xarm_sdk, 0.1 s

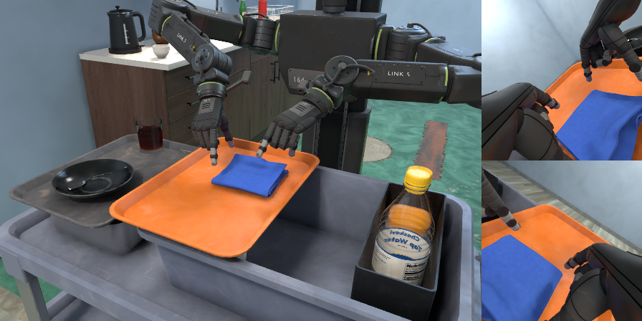R 557 -70 952, -4 27 -96, 99 16 0, 60, tips 12 -10 103, 12 89 104, 5 36 62, -8 33 56, -18 33 50. L 535 45 966, 21 -23 -95, -90 34 -28, 60, tips 13 11 103, 13 -87 104, 5 -37 62, -8 -34 56, -18 -32 50. Camera 1193 320 1291, -79 -43 -43, -48 88 0
right.set_servo_cartesian([556.8, -70.0, 952.3, 179.9, -16.1, 99.0])
right.set_gripper_position(631)
right.move_thumb(12.2, -9.9, 103.4)
right.move_index(12.5, 88.5, 103.9)
right.move_middle(4.8, 36.4, 62.3)
right.move_ring(-8.1, 33.5, 55.7)
right.move_little(-18.1, 33.1, 49.7)
left.set_servo_cartesian([534.7, 45.0, 966.4, -163.7, -7.7, -112.9])
left.set_gripper_position(632)
left.move_thumb(12.5, 10.6, 103.0)
left.move_index(13.1, -87.5, 104.4)
left.move_middle(5.4, -36.5, 62.4)
left.move_ring(-8.1, -33.7, 55.7)
left.move_little(-18.3, -32.5, 49.8)

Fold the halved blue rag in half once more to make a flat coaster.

right.set_servo_cartesian([557.2, -57.3, 934.4, 179.5, -19.6, 98.3])
right.move_thumb(12.2, -10.0, 103.3)
right.move_index(12.5, 88.9, 104.3)
right.move_middle(4.7, 36.4, 62.4)
right.move_ring(-8.2, 33.5, 55.8)
right.move_little(-17.7, 33.3, 49.5)
left.set_servo_cartesian([534.8, 39.2, 959.2, -160.7, -13.3, -103.0])
left.set_gripper_position(628)
left.move_thumb(12.8, 9.9, 103.6)
left.move_index(13.1, -89.0, 104.3)
left.move_middle(5.4, -36.6, 61.8)
left.move_ring(-8.9, -34.2, 55.2)
left.move_little(-18.1, -32.9, 49.6)
